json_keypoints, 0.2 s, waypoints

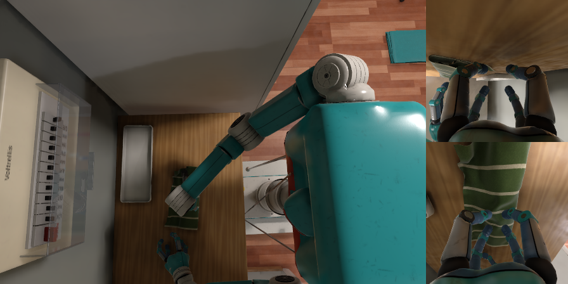R 431 -16 53, 0 0 -100, -68 73 0, 28, tips 0 -21 123, 20 0 123, 0 21 123, -21 0 123. L 500 132 42, 37 -67 -64, 40 74 -54, 46, tips 0 29 123, 29 0 123, 0 -30 123, -30 0 123. Base. Camera 337 -31 1111, -1 -18 -98, -100 5 0
{"right": {"points": [431.5, -15.4, 172.9, 447.7, -33.1, 52.9, 415.0, 2.0, 52.9], "thumb": [0.0, -20.7, 122.9], "index": [20.4, 0.0, 123.1], "middle": [0.0, 20.7, 123.1], "ring": [-20.7, 0.0, 123.2]}, "left": {"points": [455.2, 212.7, 118.6, 512.6, 156.3, 23.8, 486.5, 107.9, 59.4], "thumb": [0.0, 29.4, 123.0], "index": [29.4, 0.0, 123.1], "middle": [0.0, -29.6, 123.0], "ring": [-29.9, 0.0, 122.9]}, "base": [0.0, 0.0, 0.000]}

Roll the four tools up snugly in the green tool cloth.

{"right": {"points": [427.2, -15.2, 171.1, 452.2, -43.8, 51.1, 401.8, 13.2, 51.1], "thumb": [0.0, -37.7, 122.9], "index": [37.4, 0.0, 123.1], "middle": [0.0, 37.7, 123.1], "ring": [-37.7, 0.0, 123.2]}, "left": {"points": [455.1, 212.8, 118.8, 512.5, 156.4, 24.0, 486.4, 107.9, 59.6], "thumb": [0.0, 29.4, 122.9], "index": [28.6, 0.0, 123.0], "middle": [0.0, -29.7, 122.9], "ring": [-30.0, 0.0, 122.8]}, "base": [0.1, 0.0, 0.000]}
